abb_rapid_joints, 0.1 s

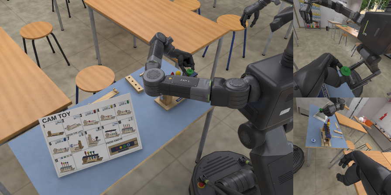R joints 115 53 -110 70 -44 74 125, 530 -307 1054, -8 3 -100, 38 93 0, 24, tips 15 27 124, 24 66 126, 6 66 126, -10 40 66, -22 40 60. L joints 83 50 -81 84 141 -100 -34, 358 204 1007, -74 0 -68, 1 100 -1, 8, tips 16 -30 124, 16 -61 126, 7 -44 67, -10 -42 59, -21 -40 54. Torso joints 279. Base. Camera -485 839 1878, 63 -29 -72, -43 -90 0
T_ROB_R: MoveAbsJ [114.9,53.3,-110.2,70.2,-44.1,74.1,124.7], vmax, fine, tool0;
T_ROB_R: g_MoveTo 24.3;
T_ROB_R: Set_thumb [15.0,27.1,124.5];
T_ROB_R: Set_index [23.8,66.4,125.5];
T_ROB_R: Set_middle [6.1,66.4,125.6];
T_ROB_R: Set_ring [-9.8,39.8,66.3];
T_ROB_R: Set_little [-21.6,39.5,60.0];
T_ROB_L: MoveAbsJ [83.4,49.7,-80.9,84.0,141.1,-100.0,-34.3], vmax, fine, tool0;
T_ROB_L: g_MoveTo 7.6;
T_ROB_L: Set_thumb [15.7,-30.0,124.3];
T_ROB_L: Set_index [15.9,-60.7,125.7];
T_ROB_L: Set_middle [6.7,-44.5,66.6];
T_ROB_L: Set_ring [-10.0,-42.0,59.3];
T_ROB_L: Set_little [-21.2,-40.3,54.1];
Set_torso [279.3];
Set_base [0.0,0.0,0.0];

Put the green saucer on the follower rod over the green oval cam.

T_ROB_R: MoveAbsJ [114.9,53.2,-110.2,70.1,-44.1,74.1,124.7], vmax, fine, tool0;
T_ROB_R: g_MoveTo 24.5;
T_ROB_R: Set_thumb [15.1,26.9,124.5];
T_ROB_R: Set_index [23.2,65.9,125.6];
T_ROB_R: Set_middle [5.6,66.3,125.6];
T_ROB_R: Set_ring [-9.8,39.7,66.4];
T_ROB_R: Set_little [-21.5,39.5,60.1];
T_ROB_L: g_MoveTo 0.0;
T_ROB_L: Set_thumb [16.4,-34.2,123.2];
T_ROB_L: Set_index [16.4,-56.6,124.6];
T_ROB_L: Set_middle [6.6,-44.1,66.0];
T_ROB_L: Set_ring [-10.1,-41.9,59.1];
T_ROB_L: Set_little [-20.7,-40.3,54.3];
Set_base [7.6,38.4,-6.8];
